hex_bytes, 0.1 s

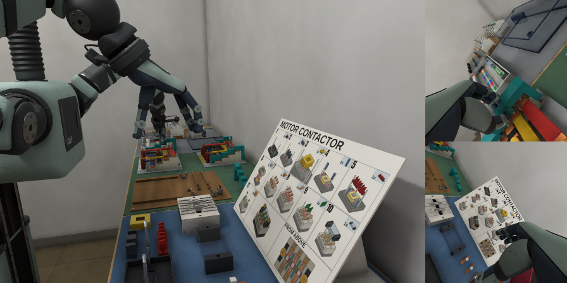R -81 90 479, -1 100 0, 89 1 46, 81, tips 13 -10 103, 18 89 104, 3 90 105, -11 90 102. L -256 318 1366, -2 100 2, 18 2 -98, 13, tips 12 -26 104, 19 -52 105, 5 -52 105, -8 -36 47. Base. Camera 394, -1 23 97, 100 4 0

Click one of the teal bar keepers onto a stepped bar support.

800800800800800800000800800800800800800800800800800800800805805814800800800FE1800800800800800800800800800800800800800800800
